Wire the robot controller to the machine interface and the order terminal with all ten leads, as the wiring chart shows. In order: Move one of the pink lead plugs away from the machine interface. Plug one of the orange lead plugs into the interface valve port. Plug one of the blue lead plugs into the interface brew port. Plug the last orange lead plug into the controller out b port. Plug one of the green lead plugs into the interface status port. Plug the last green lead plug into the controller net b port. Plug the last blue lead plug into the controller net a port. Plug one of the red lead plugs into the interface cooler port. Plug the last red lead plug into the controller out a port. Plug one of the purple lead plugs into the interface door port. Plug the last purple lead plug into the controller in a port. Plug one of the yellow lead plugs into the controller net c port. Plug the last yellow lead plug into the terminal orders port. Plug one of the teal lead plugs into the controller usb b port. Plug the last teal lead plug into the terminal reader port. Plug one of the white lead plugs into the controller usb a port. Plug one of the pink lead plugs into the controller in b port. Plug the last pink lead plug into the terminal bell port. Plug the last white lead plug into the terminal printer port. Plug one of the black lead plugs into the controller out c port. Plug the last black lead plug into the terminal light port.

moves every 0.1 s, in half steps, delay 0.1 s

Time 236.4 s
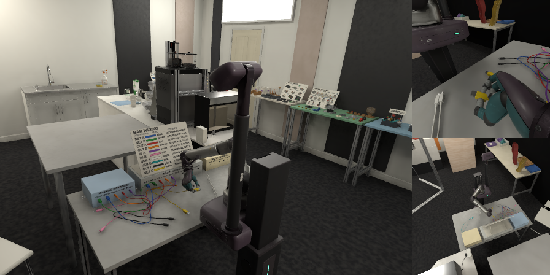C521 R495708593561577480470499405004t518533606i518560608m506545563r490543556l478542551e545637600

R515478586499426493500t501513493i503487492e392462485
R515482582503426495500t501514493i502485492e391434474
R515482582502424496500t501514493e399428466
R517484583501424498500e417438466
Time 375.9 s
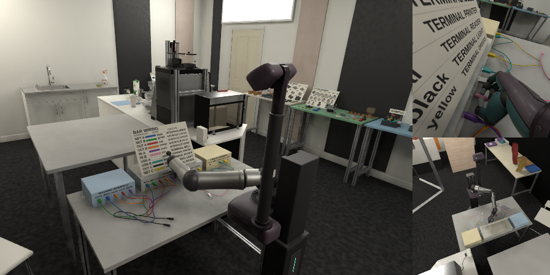C521 R461716639470590530580506560000t517535606i519555608m507545562r490543556l478542551e490655524

Rt503517490i504484489m500500501
R504500502t503523485i505479483
Rt504524485
R503500503t504525484i506477482
R502500505
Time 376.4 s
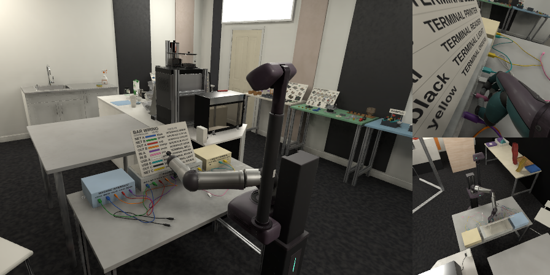C521 R461716639470590531579506561000t517535606i519555608m507545563r490543556l478542551e490655524

R501498507500502500500
R498496508500504500500
R498496510500506500500
R496496514499506502500
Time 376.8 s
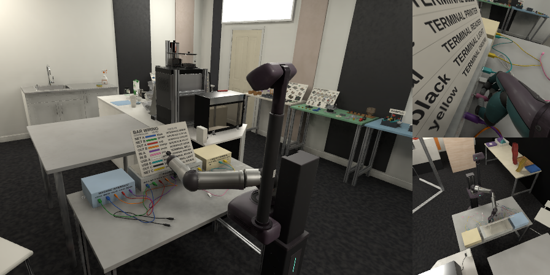C521 R460716639470590531580506559000t517535606i519555609m507545563r490543556l478542551e490655525

R496498514499506502500
R493498515
R493498515
R493496515500502500500
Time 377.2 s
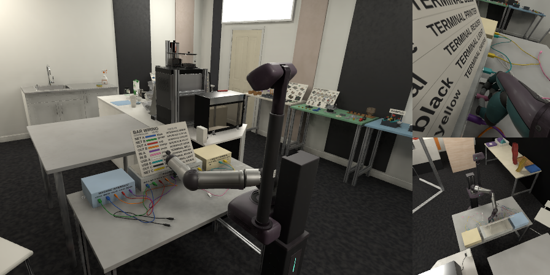C521 R460716641471590531582506557000t515535606i519555609m507545563r490543556l478542551e490656527

R497496512
hold
hold
R507492499t504519488i504482487
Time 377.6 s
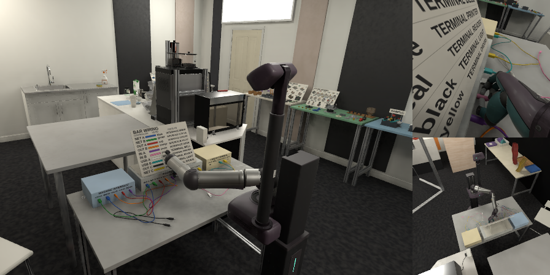C521 R459716641472591532582506556000t515535606i519555609m507545563r490543556l478542551e491656528

R518484489t501507496i501493496
R533462476500502500500t500499500i500501500e498482462
R553438467500508500500t500497500i500503500
R578426461502520501500t499496499i499505499
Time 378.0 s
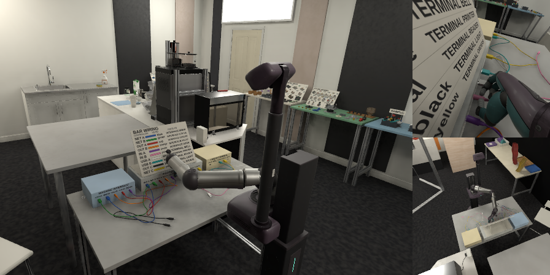C521 R464710638472590532583506555001t515534606i519556609m507545563r490543556l478542551e490653522

R596436463502532501500t501496500i499508500m500499505r500498503l500498504
R617452471501546498500i499506499m500498507r500499503l500499503
R633466480501554498500t502500500i500503499m500498508r500498506l501498506e501502489
R637482489501562498500m499500506r500499503l501499503
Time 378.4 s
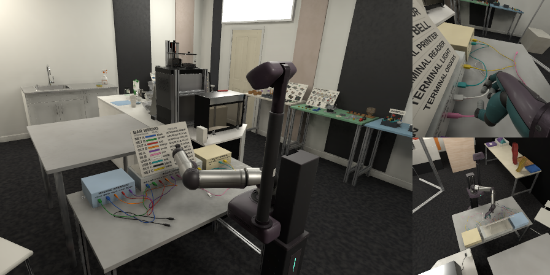C521 R483701633481590539594506533008t516531606i518563608m507543570r490542560l478540554e491648516

R638496498501564498500t501500500r500500502l500500503
R637500504502568496500m500501502r500500502l500500502
R639504509502568496500m500500502
R638504511502568496500r500500502e500516575
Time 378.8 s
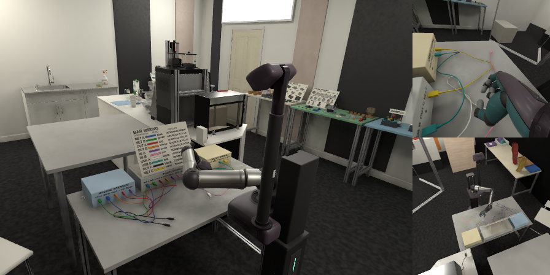C521 R508700634499590544600505494008t517531606i518563608m506543573r490541563l478540558e490651522

R637504513501568498500m500500501r500500502l501500501e504518581
R636504510499568497500e509516595
R636502510499568497500l500500501e515510602
R637506513499570497500r500499501e522510609
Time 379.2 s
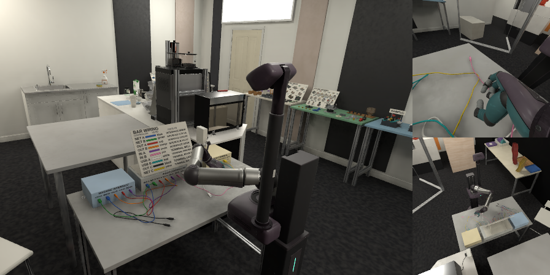C521 R533701636518589541588503453008t517531606i518563608m506543574r490541565l479540559e491653538

R639508518500570496500l500499501e531510618
R640512521500570496500r500499501e544512633
R638518520499570497500e557514634
R635528518499570497500
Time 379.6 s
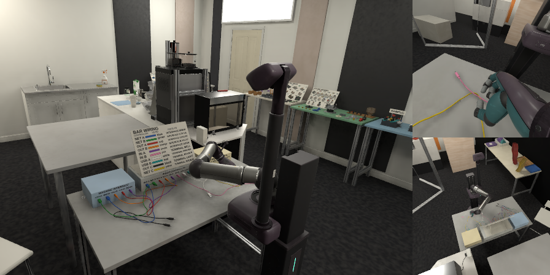C521 R558703639536589528560501420008t517531606i518563608m506543574r490540566l478539560e498655560

R628534518499568497500
R612544515498562499500
R592548510500552500500
R566544506500540500500
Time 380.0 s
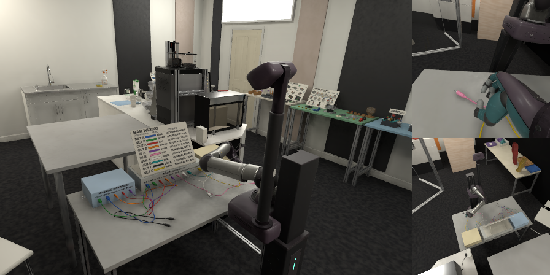C521 R579711642545588511525500403008t517531606i518563608m506543574r490540566l478539560e512658582

R540534503500528500500
R522520501e525516523
R509508500
hold
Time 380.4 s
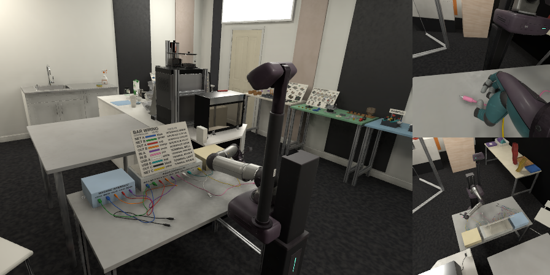C521 R585716642546588505512500401008t517531606i518563608m506543574r490540566l478539560e518660587

hold
R501498498500500500500
R503500499t500497500i499503500
R513502501
R527506504500498500500
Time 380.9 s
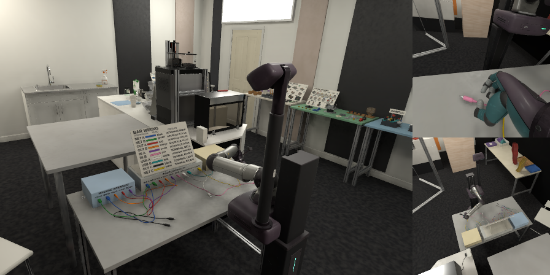C521 R585715642547588505512500401010t517529606i518565608m506543574r490540566l478539560e518660588

R541516506500496500500
R548528507
R537540506
R521546503
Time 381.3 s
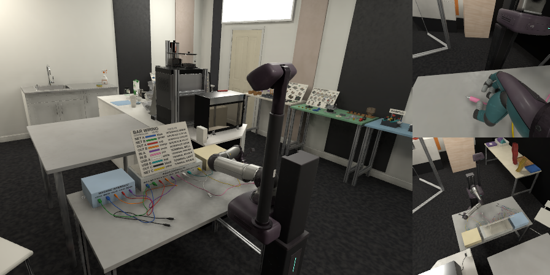C521 R592719644546588506514500401012t517528606i517566608m506543574r490540566l478539560e522663591

R507540499
R503528499
hold
hold
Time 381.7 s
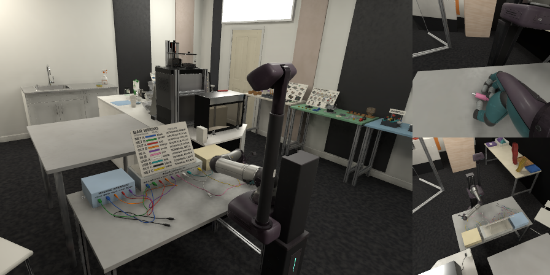C521 R593726644547588506514500401012t517528606i517566608m506543574r490540566l478539560e523665591

hold
hold
Rt500505500i500495500
R503500497
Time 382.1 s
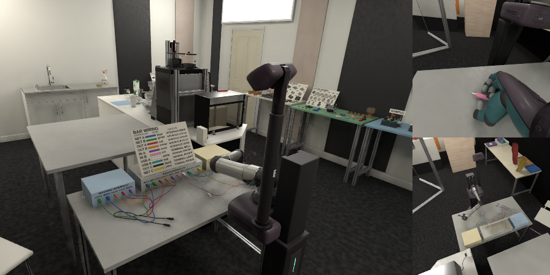C521 R593726644546588506514500401011t517529606i517566608m506543574r490540566l478539560e523665591

R502500496500498500500
Ri501495500
Ri501495500
Rt500497500
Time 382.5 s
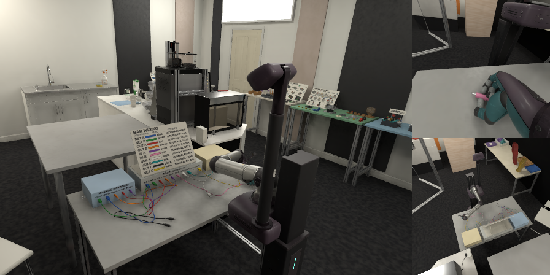C521 R593726644546588507515500401003t518533606i518559608m506543574r490540566l478539560e523665591

Rt500496500i500495500
Rt500499500i500499500
Rt501506498i501496497m500500498r500500499l501501499
Rt500510497i501494496m500500497r500500497l501500497
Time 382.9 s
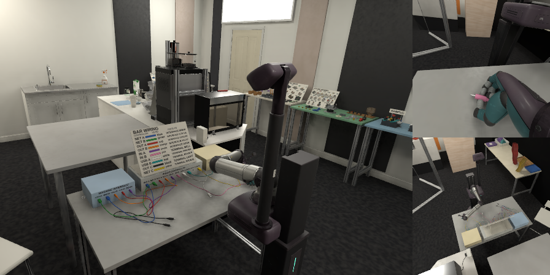C521 R593726644546588507515500401003t518532606i519556607m506543574r490540566l479539560e523665591

R500496500t501508497m500500497
R500490500t500507497i501494497m500500497r500500497l501500497
R502484501t501507497i502493497m500500497r500500497l501500497e500500500
R504478500t501508497i502492497m500500497
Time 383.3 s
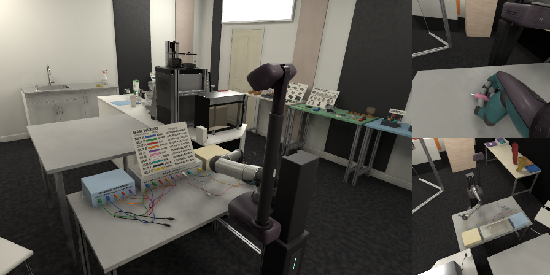C521 R593724644546588507515500401000t518535606i519556607m506543570r490540562l479539556e523665591

R504474500i501491496m500500497r500500497l500500498
R502470501t501509496i501490495m500500497r500501497l500500498
R500474500t501510495m500500497l500500498
R499480497t501511495i501490494m500500497r500501498l500501498
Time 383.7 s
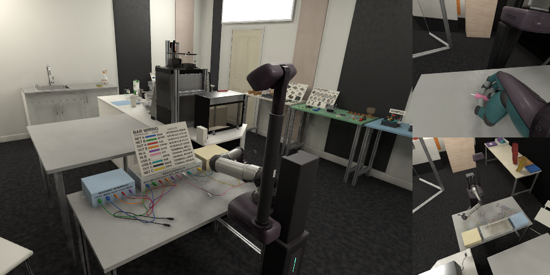C521 R593720644546588507515500401000t518534606i522555608m506544566r490540559l479539553e522663591

Ri499489493m500500497r500501498
R501494498m500501498
Rt502512494r500501499l500501499
Rm500501499r499501499
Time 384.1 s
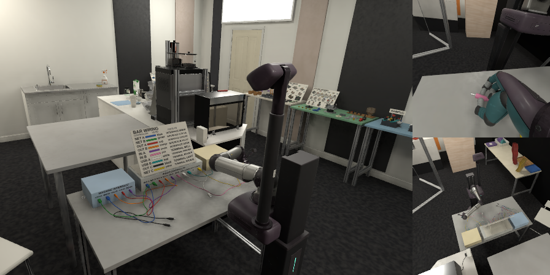C521 R593719644546588507515500401000t517535606i519555608m506544563r490541557l479540552e522662591

Rl500501499
Ri503488493r499501499l500501499
Rt502513493r500501499
R501500498i503487492
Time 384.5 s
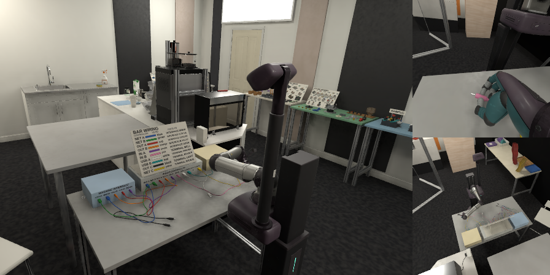C521 R593718644546588507515500401000t518535606i519555608m506545563r490542556l478542551e522662591

R499500497r500501500
Rt502514492
hold
Ri503486491
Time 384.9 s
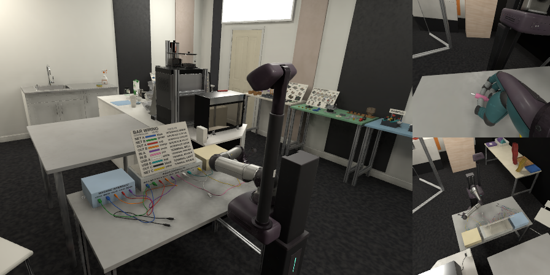C521 R593719644547588507515500401000t518535606i519555608m506545563r490543556l478542551e522662590

Rt502515492
hold
R495498502502500496500t502516491i503485490
R482494509502498490500
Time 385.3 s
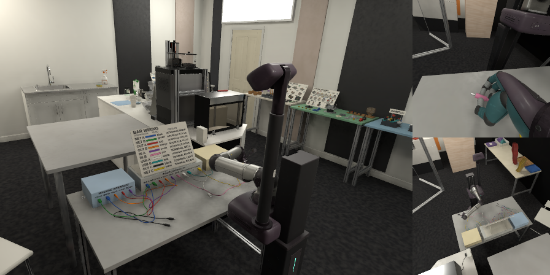C521 R593719644547588507515500401000t518535606i519555608m506545563r490543556l478542551e522662590

R459490523504490482500
R435486536505478476500t502517490i503484489e472528470
R416484547507462475500
R409482555507446479500
